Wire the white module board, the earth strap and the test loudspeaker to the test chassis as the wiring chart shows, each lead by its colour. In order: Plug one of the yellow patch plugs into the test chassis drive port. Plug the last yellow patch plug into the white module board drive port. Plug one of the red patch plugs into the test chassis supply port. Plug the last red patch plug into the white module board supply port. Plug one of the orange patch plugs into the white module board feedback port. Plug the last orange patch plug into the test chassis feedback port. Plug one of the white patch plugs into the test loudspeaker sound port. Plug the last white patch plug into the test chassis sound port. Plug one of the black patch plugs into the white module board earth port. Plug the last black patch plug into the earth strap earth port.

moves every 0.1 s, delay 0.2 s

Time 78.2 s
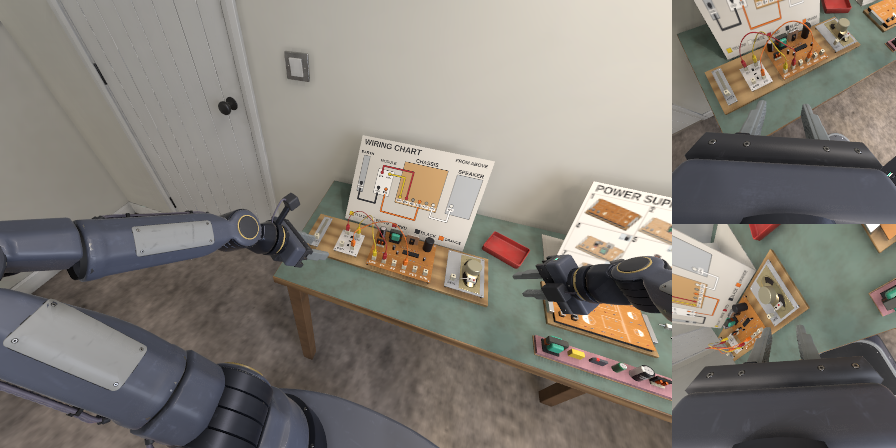C546 R614648334475584549541555427035e605554246 L489635353558571540556501417051e412552279

R537499473488509509500
R537497474487509510500
R536497475486509510500
R533499478487508509500
R528499481488507509500
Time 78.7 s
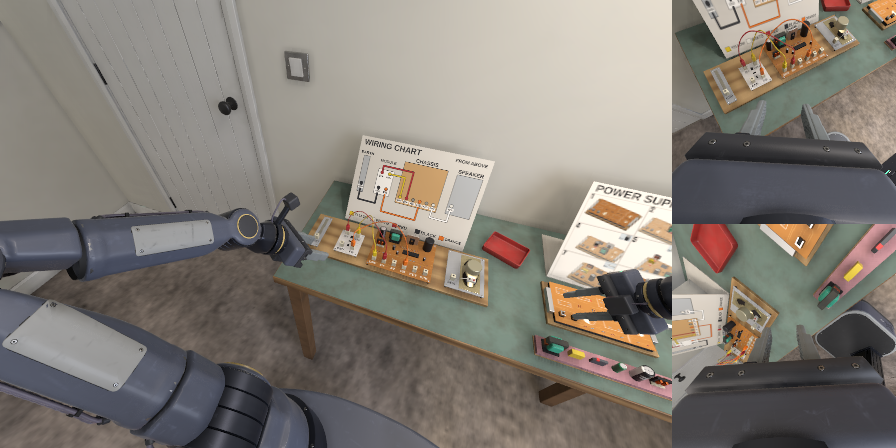C546 R633648322468588536520543412035e608557247 L489635353558571540556501417051e412552279

R520499486490505508500
R511499491493503505500
hold
hold
hold
